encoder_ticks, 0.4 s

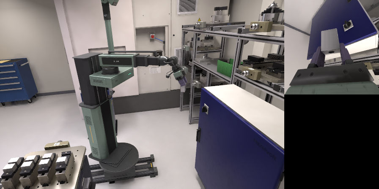R joints -7 70 70 -3 -63 5, 669 70 385, 46 2 -89, -4 100 0, 44. Torso joints 835. Base. Camera 975 -1128 836, -45 80 -40, 88 46 -6
1966,70,70,2017,1333,2108,44,835,0,0,2048

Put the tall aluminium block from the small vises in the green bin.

1967,69,69,2020,1334,2106,35,835,60,42,2210
